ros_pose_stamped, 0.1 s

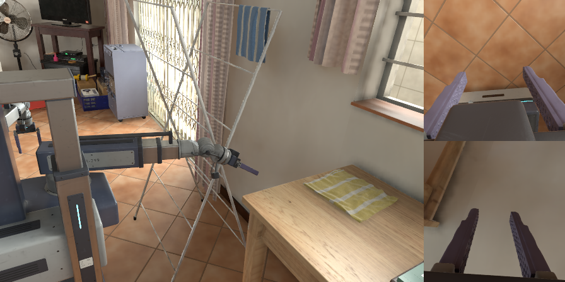R -114 -843 688, -17 -83 -53, 97 -4 -26, 44. L 654 -42 577, 0 0 -100, 0 -100 0, 80. Camera -990 -148 1343, 78 -45 -43, -47 -88 5
right_pose: {position: {x: -0.1138, y: -0.8427, z: 0.6880}, orientation: {x: 0.587, y: 0.648, z: -0.419, w: 0.245}}
right_gripper: {position: 0.0440}
left_pose: {position: {x: 0.6540, y: -0.0418, z: 0.5767}, orientation: {x: -1.000, y: 0.000, z: 0.000, w: 0.000}}
left_gripper: {position: 0.0800}

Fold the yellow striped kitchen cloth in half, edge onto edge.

right_pose: {position: {x: -0.1102, y: -0.8288, z: 0.6756}, orientation: {x: 0.575, y: 0.679, z: -0.401, w: 0.220}}
left_pose: {position: {x: 0.6540, y: -0.0419, z: 0.5765}, orientation: {x: -1.000, y: 0.000, z: 0.000, w: 0.000}}
